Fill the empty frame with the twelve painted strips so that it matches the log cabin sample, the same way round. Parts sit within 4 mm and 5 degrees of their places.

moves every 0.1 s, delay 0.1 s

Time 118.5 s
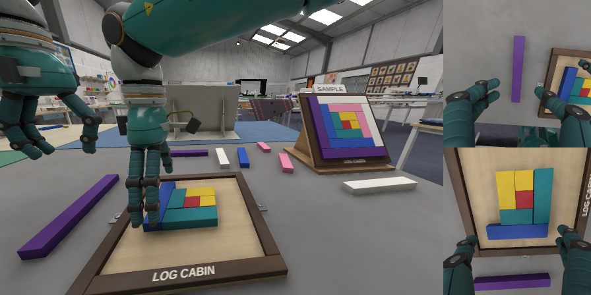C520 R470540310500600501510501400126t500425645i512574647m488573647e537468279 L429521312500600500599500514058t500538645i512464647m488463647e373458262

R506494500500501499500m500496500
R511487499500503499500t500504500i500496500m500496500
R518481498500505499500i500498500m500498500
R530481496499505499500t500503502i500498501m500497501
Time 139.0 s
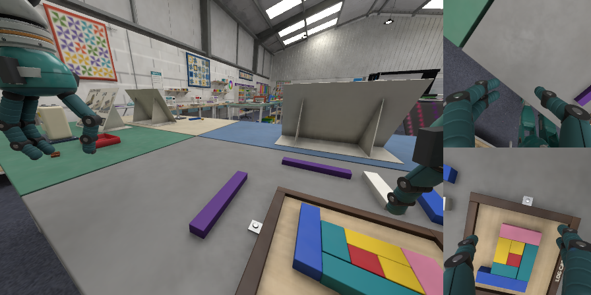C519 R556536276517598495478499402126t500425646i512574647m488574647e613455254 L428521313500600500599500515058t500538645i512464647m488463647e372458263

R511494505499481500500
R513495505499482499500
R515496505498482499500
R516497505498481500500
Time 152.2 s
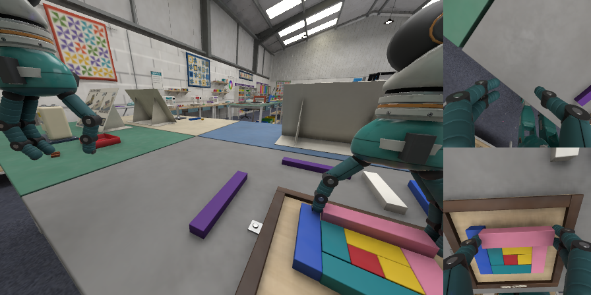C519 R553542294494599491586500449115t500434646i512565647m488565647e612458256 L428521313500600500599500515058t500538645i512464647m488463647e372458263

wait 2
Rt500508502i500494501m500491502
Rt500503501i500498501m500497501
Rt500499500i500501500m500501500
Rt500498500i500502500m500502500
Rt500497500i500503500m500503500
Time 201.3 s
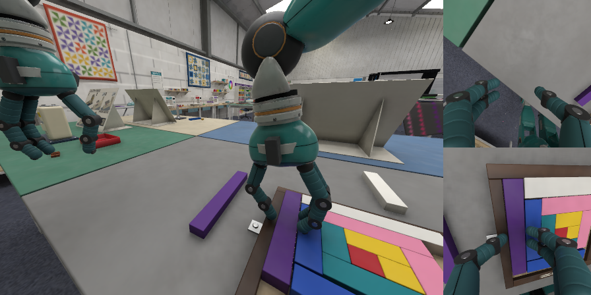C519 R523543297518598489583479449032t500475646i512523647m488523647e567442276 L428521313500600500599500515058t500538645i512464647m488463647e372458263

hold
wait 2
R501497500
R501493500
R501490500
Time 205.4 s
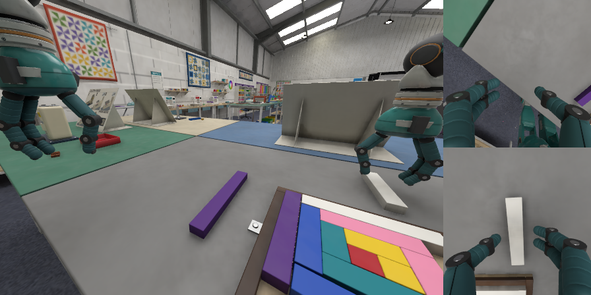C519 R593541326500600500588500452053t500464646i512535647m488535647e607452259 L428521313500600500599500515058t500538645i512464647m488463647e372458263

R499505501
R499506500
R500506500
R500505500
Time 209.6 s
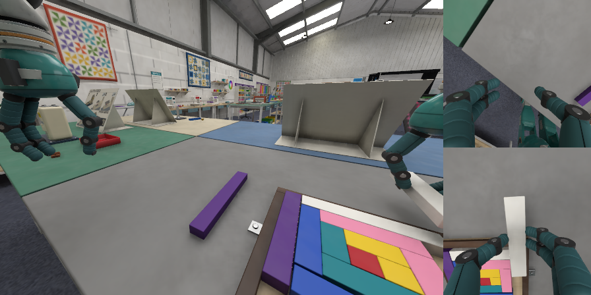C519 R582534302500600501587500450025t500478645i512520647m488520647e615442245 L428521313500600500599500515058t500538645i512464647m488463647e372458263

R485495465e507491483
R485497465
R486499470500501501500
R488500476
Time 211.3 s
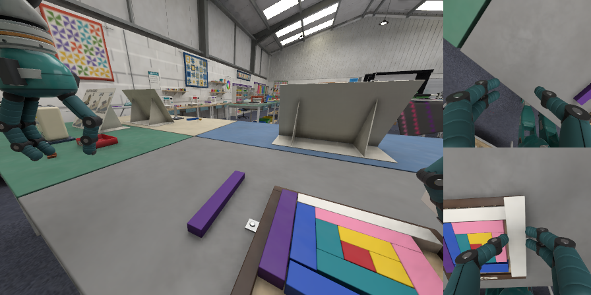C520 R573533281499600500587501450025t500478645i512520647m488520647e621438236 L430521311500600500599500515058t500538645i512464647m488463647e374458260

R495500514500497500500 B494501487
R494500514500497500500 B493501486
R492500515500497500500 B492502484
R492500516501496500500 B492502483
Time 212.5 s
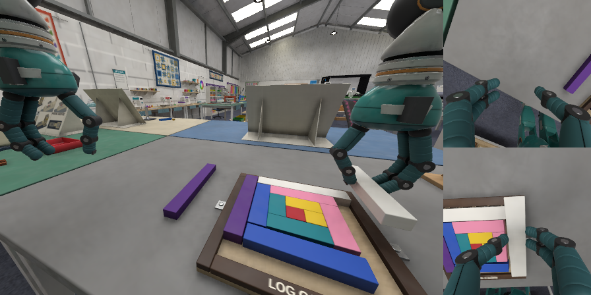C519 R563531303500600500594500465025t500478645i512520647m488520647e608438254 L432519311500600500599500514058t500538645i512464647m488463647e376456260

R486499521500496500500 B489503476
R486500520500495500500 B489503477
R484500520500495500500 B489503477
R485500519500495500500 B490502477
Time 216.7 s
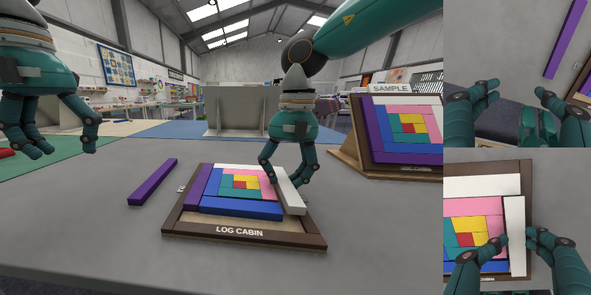C519 R533544324500600499599500488025t500478645i512520646m488520646e582453278 L429523316500600500599500514058t500538645i512464647m488463647e373460266

R499500501
R498500501
R498500501
R498500501
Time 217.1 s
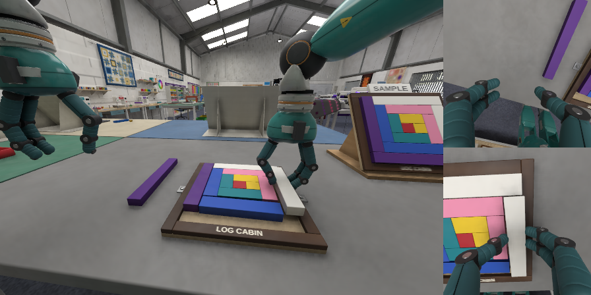C519 R532545324500600499599500488025t500478645i512520646m488520646e581454278 L429523316500600500599500514058t500538645i512464647m488463647e373460266

hold
R498500500
hold
hold
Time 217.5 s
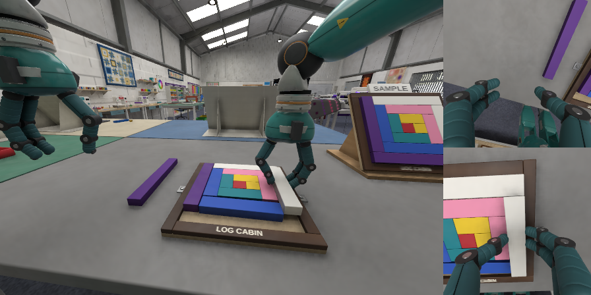C519 R532545325500600499599500488025t500478645i512520646m488520646e580454278 L429523316500600500599500514058t500538645i512464647m488463647e373460266

hold
R500500501500500501500
R500500501500500503500
R501501500501500504500
R501501500501500504500
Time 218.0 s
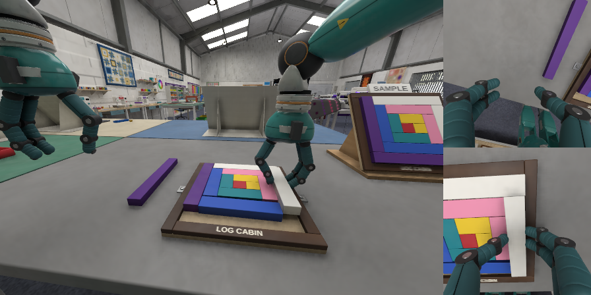C519 R531545325498600499599502488025t500478645i512520646m488520646e581454278 L429523316500600500599500514058t500538645i512464647m488463647e373460266

R501500500500500504500
R501501500500501504500
R501501500501501504500
R501501500501500504500
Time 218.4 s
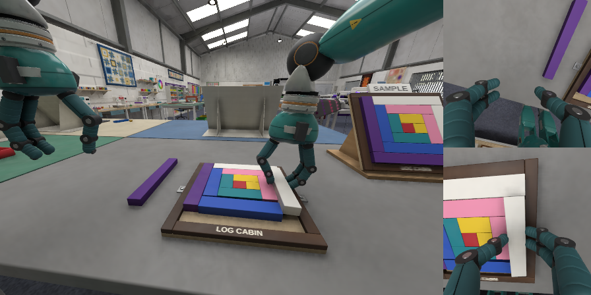C519 R532545325492600500599508488025t500478645i512520646m488520646e585455277 L429523316500600500599500514058t500538645i512464647m488463647e373460266

R501501500500500505500
R501501500500500505500
R501501500501500504500
R501501500501500504500
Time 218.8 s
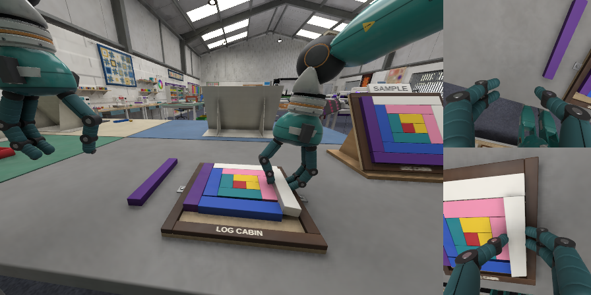C519 R532546325485599501598515488025t500478645i512520646m488520646e589457275 L429523316500600500599500514058t500538645i512464647m488463647e373460266

R501501500500500504500
R501501500500500504500
R501500500500500503500
R501500500
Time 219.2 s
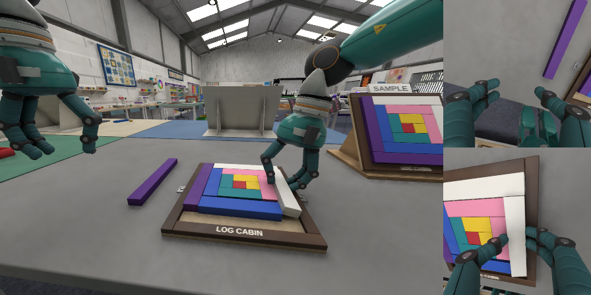C519 R532546325479598502597521488025t500478645i512520646m488520646e592458274 L429523316500600500599500514058t500538645i512464647m488463647e373460266

hold
hold
Rt500507498i500494498m500493498
Rt500502499i500498499m500498499
Rt500499500i500501500m500501500
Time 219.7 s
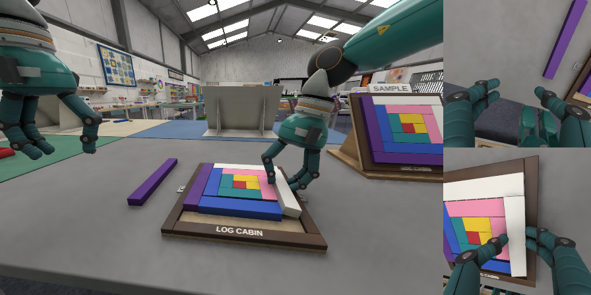C519 R533546325478598502597522488025t500478645i512520646m488520646e592459274 L429523316500600500599500514058t500538645i512464647m488463647e373460266

Rt500498500i500502500m500502500
Rt500497500i500503500m500503500
Rt500497500i500503500m500503500
Rt500499500i500504500m500504500
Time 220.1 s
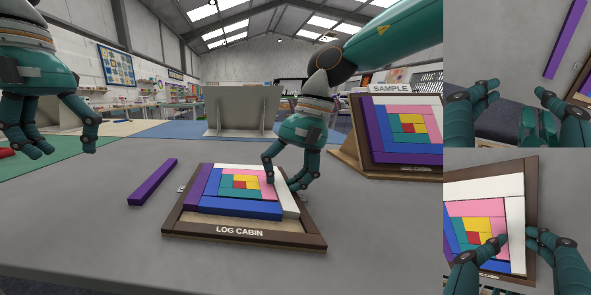C519 R533546325478598502597522488030t500475645i512522646m488522646e592459274 L429523316500600500599500514058t500538645i512464647m488463647e373460266

hold
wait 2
R500500500
R500498500i500502500
R500494500
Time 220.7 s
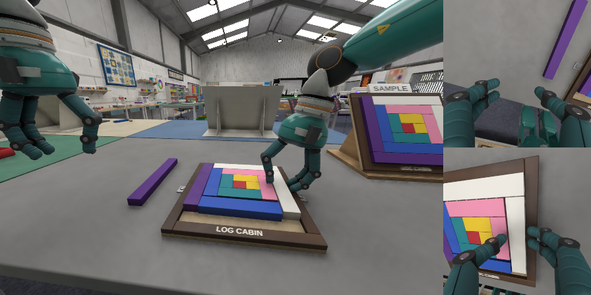C519 R533546325478598502597522488034t500474645i512525646m488525646e592459274 L429523316500600500599500514058t500538645i512464647m488463647e373460266

R500490500t500499500i500501500
R500489500
R499490500
R499491501
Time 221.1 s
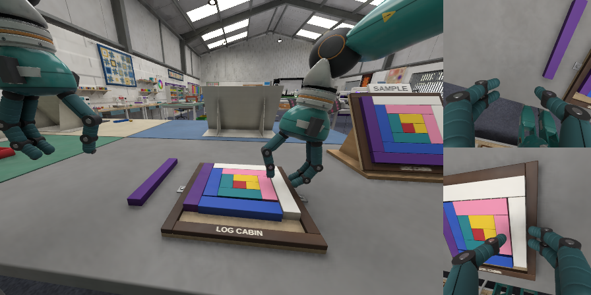C519 R533542325478598502597522488035t500473645i512526646m488525646e593457273 L429523316500600500599500514058t500538645i512464647m488463647e373460266

hold
hold
R501500500
hold
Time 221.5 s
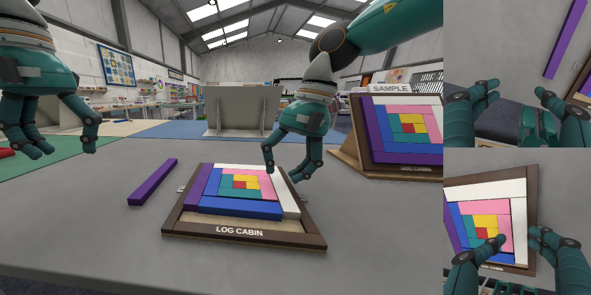C519 R532540325478598502597522488036t500473645i512526646m488525646e593456273 L429523316500600500599500514058t500538645i512464647m488463647e373460266

hold
R500498500500500499500 L503502503t500496500i500503500m500503500
R500496501500500498500e496493501 L507504507500502500500t500498500i500501500m500502500
R501494502500500497500 L513507513500504500500t500496500i500503500m500503500
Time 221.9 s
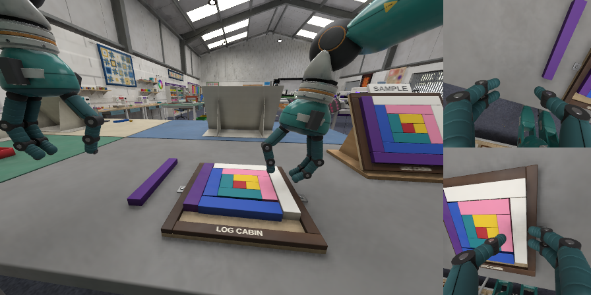C519 R533539325479598502597521488036t500473645i512526646m488525646e593456273 L430523317500600500599499514055t500536645i512464647m488464647e373460266

R501491503500500496500 L518510519500505500500t500501500i500501500m500501500
R501489504500500495500 L522512522500505500500t500501500i500500499
R501488505499500495500 L523513523500506500500i500499500
R502489506499500495500 L523514523500506500500
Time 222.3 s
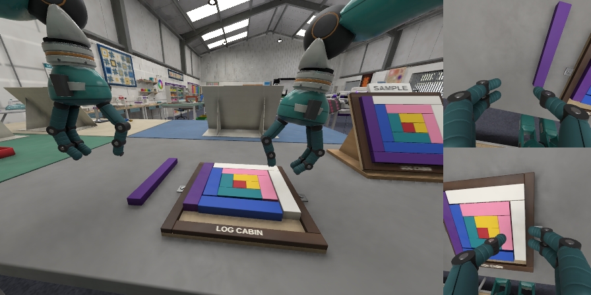C519 R533535326485599502598515488036t500473645i512526646m488525646e590452274 L438528325500600500600500506053t500536645i512466646m488465647e380464275

R502490507500500495500 L523515523500506500500
R502492508500500495500 L523516524501506500500
R503493509499500495500 L524516523501505500500
R502493509499500495500 L521518520501505500500
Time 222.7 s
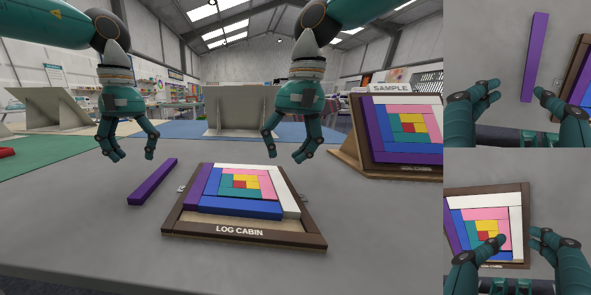C519 R534531330493600501599508488036t500473645i512526646m488525646e586449275 L448534335500600500600500497054t500536645i512465647m488465647e391470285

R502493508500500495500 L517519517501505500500
R501495506500500496500 L511516512
R500498504500500497500 L506510506500501500500
L503504503
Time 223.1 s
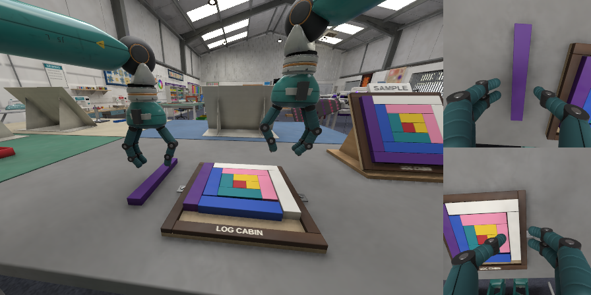C519 R535529333499600500599501488036t500473645i512526646m488525646e581448277 L455542342500600500600500492054t500536645i512465647m488465647e401475290

hold
L500500500
hold
hold
L500502500
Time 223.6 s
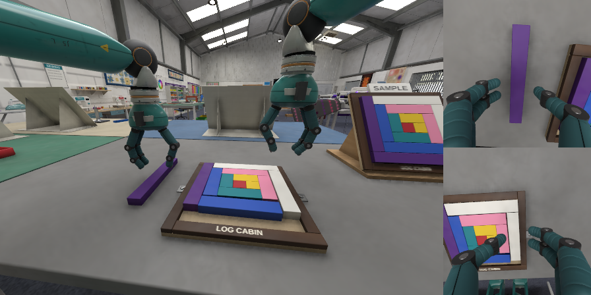C519 R535529333500600500599500488036t500473645i512526646m488525646e580448277 L455542342500600500600500492054t500536645i512465647m488465647e402476291

L500504500
L500505500
L500505500
L500506500
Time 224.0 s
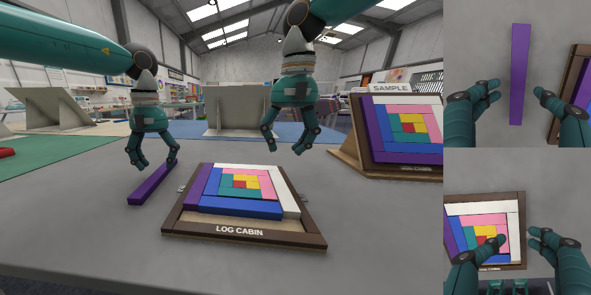C519 R535529333500600500599500488036t500473645i512526646m488525646e580448277 L455544342500600500600500492054t500536645i512465647m488465647e402476291

L500506500
L500505500
L501505500
L501505500
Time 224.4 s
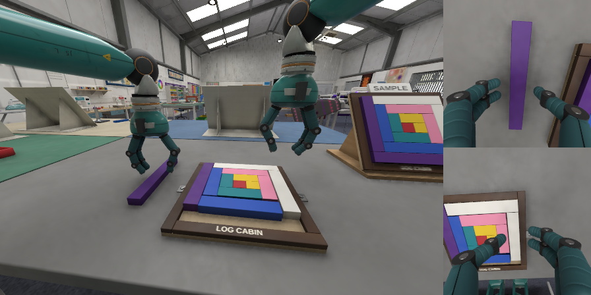C519 R535529333500600500599500488036t500473645i512526646m488525646e580448277 L455546342500600500600500492054t500536645i512465647m488465647e402478291

L500506500
L500506500
L500506500
hold
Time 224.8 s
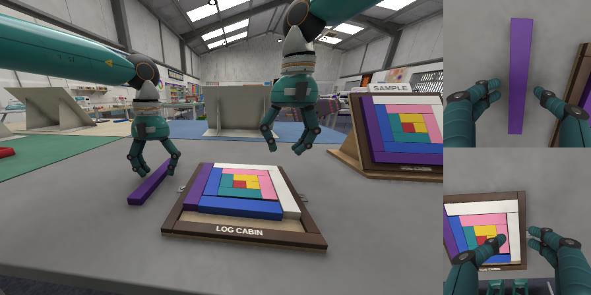C519 R535529333500600500599500488036t500473645i512526646m488525646e580448277 L456549342500600500600500492054t500536645i512465647m488465647e402479291

hold
hold
Lt500495500i500505500m500505500
hold
Lt500495500i500505500m500505500
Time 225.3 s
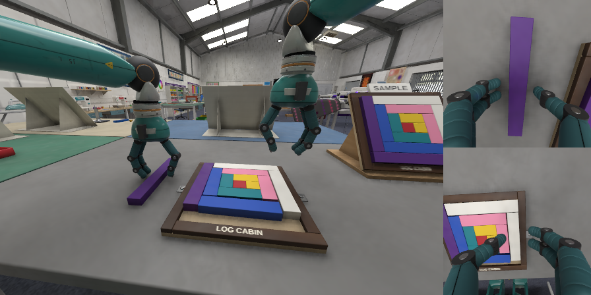C519 R535529333500600500599500488036t500473645i512526646m488525646e580448277 L456549342500600500600500492051t500534645i512466647m488467647e402479291

Lt500495500i500505500m500505500
Lt500495500i500505500m500505500
Lt500495500i500505500m500505500
Lt500495500i500505500m500505500
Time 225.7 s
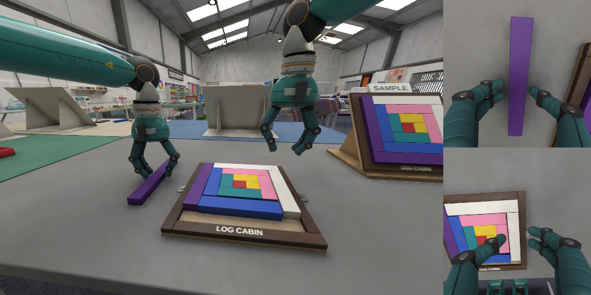C519 R535529333500600500599500488036t500473645i512526646m488525646e580448277 L456549342500600500600500492039t500528645i512472647m488473647e402479291

Lt500495500i500505500m500505500
Lt500495500i500505500m500505500
Lt500495500i500505500m500505500
Lt500495500i500505500m500505500
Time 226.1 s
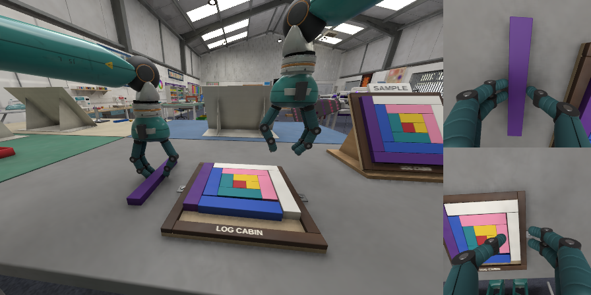C519 R535529333500600500599500488036t500473645i512526646m488525646e580448277 L456549342500600500600500492028t500523646i512478647m488478647e402479291

Lt500499500i500501500m500501500
Lt500495499i500503499m500504499
Lt500491497i500506498m500507498
Lt500488496i500509497m500509497
hold
Lt500488496i500509497m500510497
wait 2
L500499500
L500497499
L501494499
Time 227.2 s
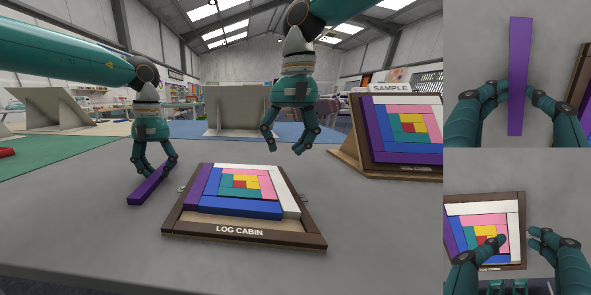C519 R535529333500600500599500488036t500473645i512526646m488525646e580448277 L456549342500600500600500492025t500521646i512479646m488480647e402479291

L501491500
L501488499500498500500
L502486497500496500500
L506486493500492500500
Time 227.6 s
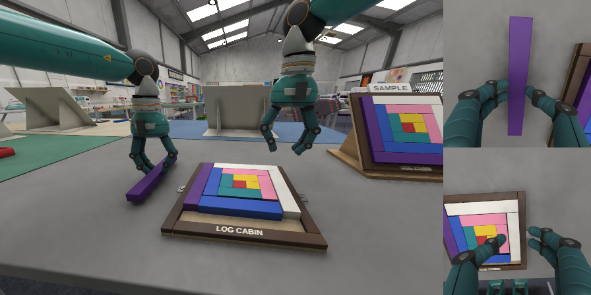C519 R535529333500600500599500488036t500473645i512526646m488525646e580448277 L456546342500600500600500493025t500521646i512479646m488480647e402477291

L511487490500489500500
L515490487500485500500
L517492485500483500500e504493501
L518494483500483500500
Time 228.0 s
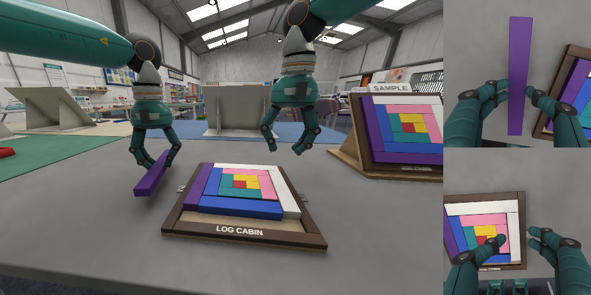C519 R535529333500600500599500488036t500473645i512526646m488525646e580448277 L460540338500600500600500509025t500521646i512479646m488480647e402475291

L519496482500482500500
L519499482499482500500
L520497483499482500500
L520496483500482500500
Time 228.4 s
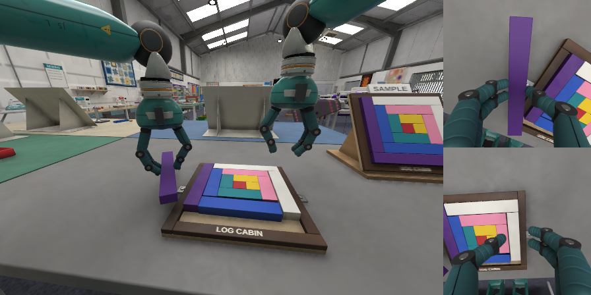C519 R535529333500600500599500488036t500473645i512526646m488525646e580449277 L468539330500600500593500536025t500521646i512479646m488480647e404474292

L519497483500482500500
L519497483500483500500
L520498483500483500500
L521499483500482500500
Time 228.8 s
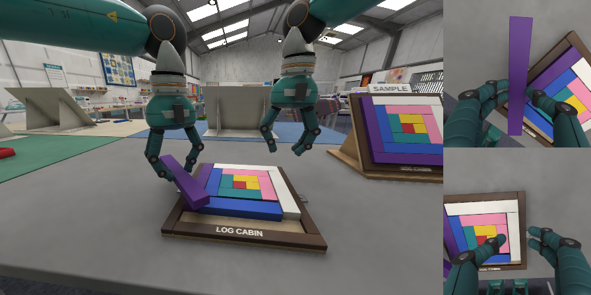C519 R535529333500600500599500488036t500473645i512526646m488525646e580449277 L477537322500600500581500559025t500521646i512479646m488480647e408474293

L521499482499482500500
L520499482499482500500
L520500482500482500500
L520501483500482500500
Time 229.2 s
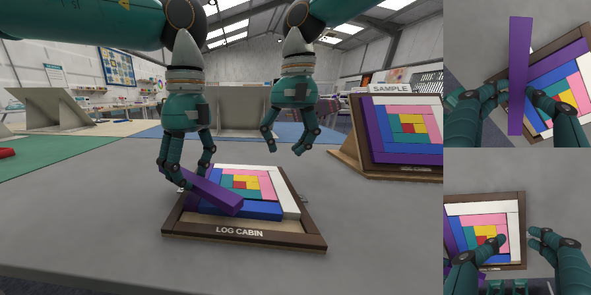C519 R535529333500600500599500488036t500473645i512526646m488525646e580449277 L486537314500600500562500579025t500521646i512479646m488480647e414474295

L520501483500482500500
L520500483500482500500
L520500485500483499500
L519502486500483499500
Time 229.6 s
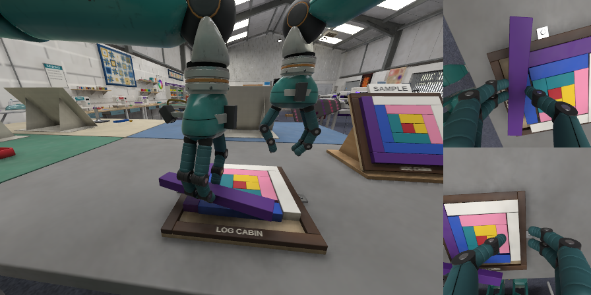C519 R535529333500600500599500488036t500473645i512526646m488525646e580449277 L495537307500600500538500593025t500521646i512479646m488480647e421475297

L518505488500484500500
L515507491500488500500
L511508494500492500500
L508507496500496500500
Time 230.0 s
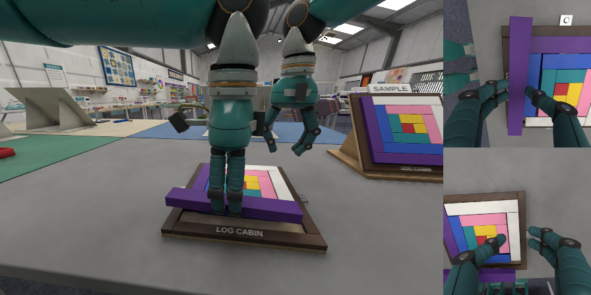C519 R535529333500600500599500488036t500473645i512526646m488525646e580449277 L502539302500600500516500599025t500521646i512479646m488480647e428477298

L507505497500498500500
L505504499
L503503500
L502501500
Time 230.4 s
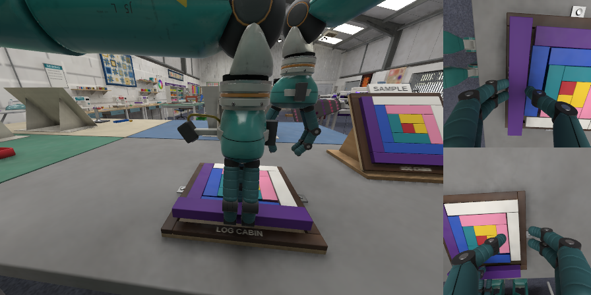C519 R535529333500600500599500488036t500473645i512526646m488525646e580449277 L505542300500600500512500599025t500521646i512479646m488480647e431478298

hold
hold
hold
L500501499
L500502499500500499500
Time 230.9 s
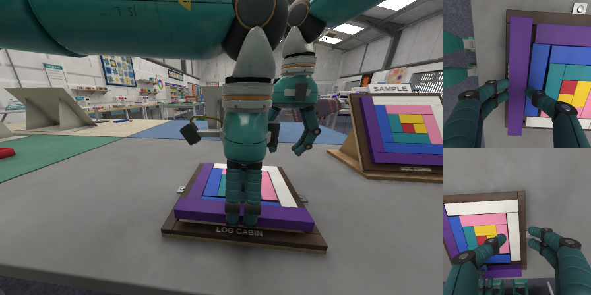C519 R535529333500600500599500488036t500473645i512526646m488525646e580449277 L506542300500600500512500599025t500521646i512479646m488480647e431479298

L499503500
L498503500
L499503500501501499500
L499503500
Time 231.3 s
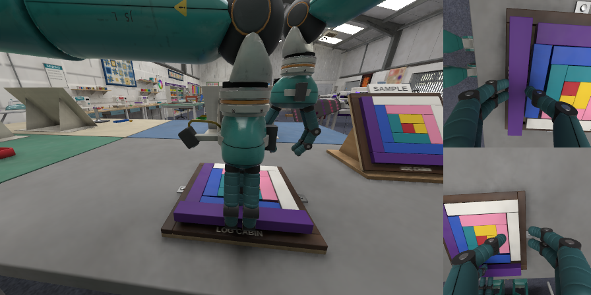C519 R535529333500600500599500488036t500473645i512526646m488525646e580449277 L506543300501600500512499599025t500521646i512479646m488480647e431479298

L499503501
hold
L501500502
L501499502
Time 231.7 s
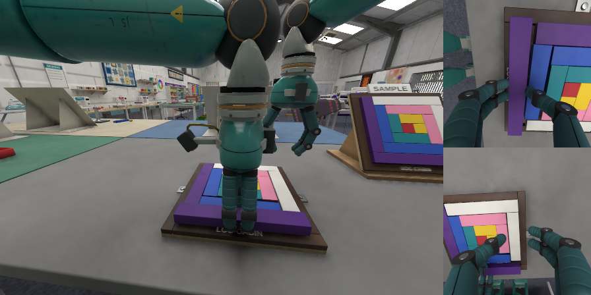C519 R535529333500600500599500488036t500473645i512526646m488525646e580449277 L505544300502600501513499599025t500521646i512479646m488480647e430480298

L500499502
L500500502
L500500502
L501500502
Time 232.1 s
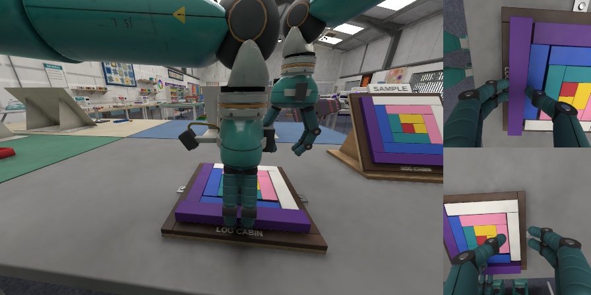C519 R535529333500600500599500488036t500473645i512526646m488525646e580449277 L506544301502600501513499599025t500521646i512480646m488480647e430480298

L501500502
L500500502
L500500503
hold
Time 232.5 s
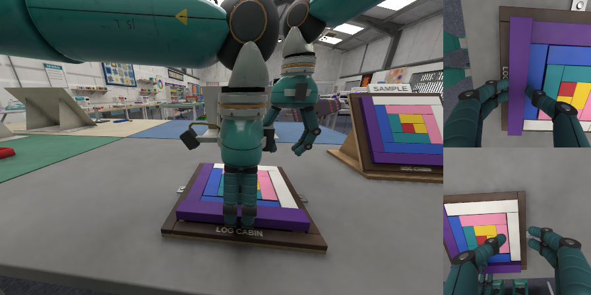C519 R535529333500600500599500488036t500473645i512526646m488525646e580449277 L506544302502600501513499599025t500521646i512479646m488480647e430480298

L500499501
L500499501
hold
hold
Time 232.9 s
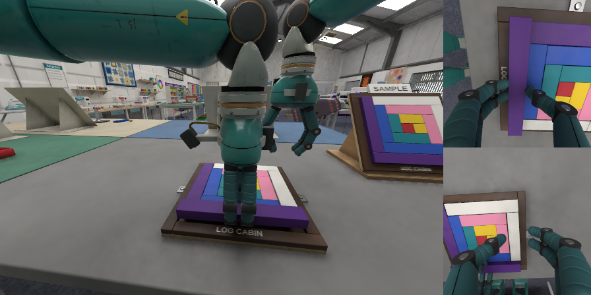C519 R535529333500600500599500488036t500473645i512526646m488525646e580449277 L506544303502600501512499599025t500521646i512479646m488480647e430480298

hold
L500500500501500500500
L500501499503500500500
L500501499504500499500
L500501499503500499500e499496501
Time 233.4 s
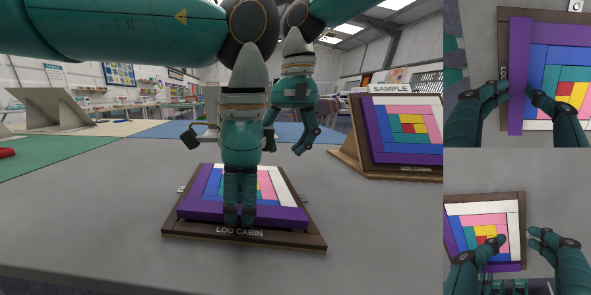C519 R535529333500600500599500488036t500473645i512526646m488525646e580449277 L506544303502600504512496599025t500521646i512479646m488480647e430480298

L500501499503500500500
L500501499504500500500
L500500499504500499500
L500500499504500499500
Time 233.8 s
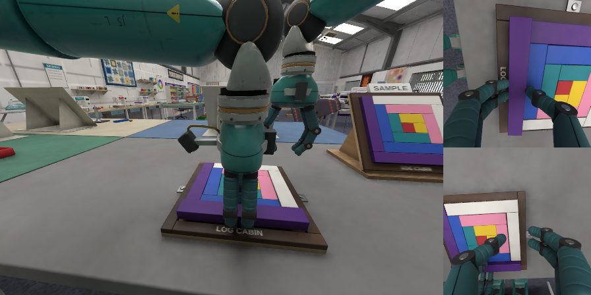C519 R535529333500600500599500488036t500473645i512526646m488525646e580449277 L506545303503600509513490599025t500521646i512479646m488480647e430478298

R500500500 L500501499503500500500
Li500508499m500510497
hold
hold
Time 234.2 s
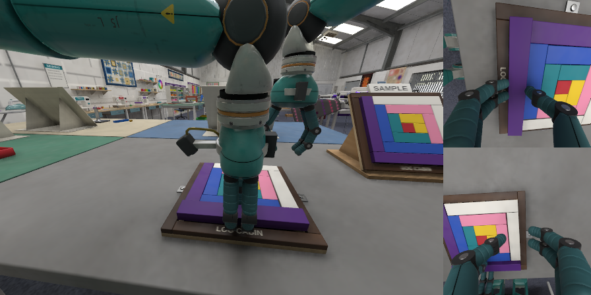C519 R535529333500600500599500488036t500473645i512526646m488525646e580449277 L506545302503599513512487598025t500521646i512479647m488480647e430478298

L500499499501500500500
L500500499502500500500
L500501499503500500500
L500501499504500499500
